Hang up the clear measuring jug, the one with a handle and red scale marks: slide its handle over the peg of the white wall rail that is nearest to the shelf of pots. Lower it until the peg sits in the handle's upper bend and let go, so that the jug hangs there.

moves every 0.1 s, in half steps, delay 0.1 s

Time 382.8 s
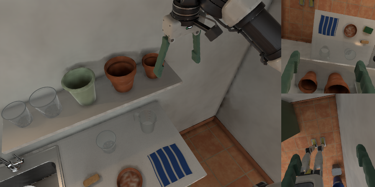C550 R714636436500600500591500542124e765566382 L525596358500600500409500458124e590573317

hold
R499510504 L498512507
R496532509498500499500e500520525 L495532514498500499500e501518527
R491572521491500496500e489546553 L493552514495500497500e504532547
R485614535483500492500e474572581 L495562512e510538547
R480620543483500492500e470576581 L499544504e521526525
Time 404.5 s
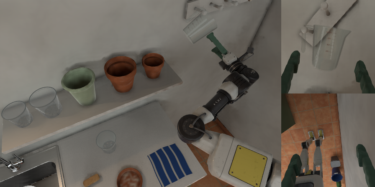C550 R709670445507599485591500542124e757589405 L587639451463487592546584530124e543662339

L514504476507506502500
L511506478505506503500
L503506487
hold
hold
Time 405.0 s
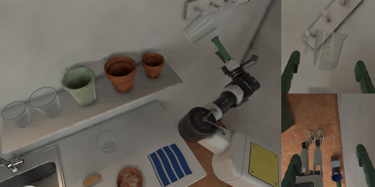C550 R710670445507599485591500542124e756589405 L590639445468481593545583533124e542638330

hold
hold
hold
hold
L502500499
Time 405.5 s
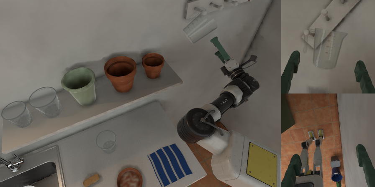C550 R709670445507599485591500542124e756590405 L589640445467482593545583532124e542640330

hold
hold
hold
hold
L502500499
hold
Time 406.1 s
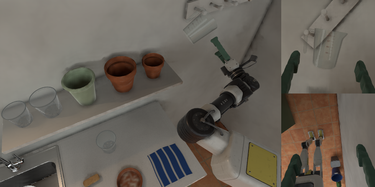C550 R709671445507599485591500542124e757590405 L589640445467482593545583532124e542640330

hold
hold
hold
hold
hold
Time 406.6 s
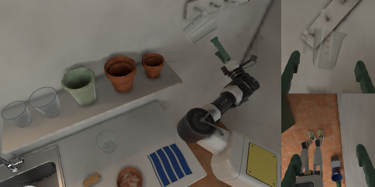C550 R709671445507599485591500542124e757590405 L590640445467482593545583532124e542640331

hold
hold
hold
hold
hold
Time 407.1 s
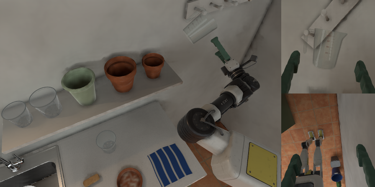C550 R709670445507599485591500542124e756590405 L590640445467482593545583532124e542640331

done
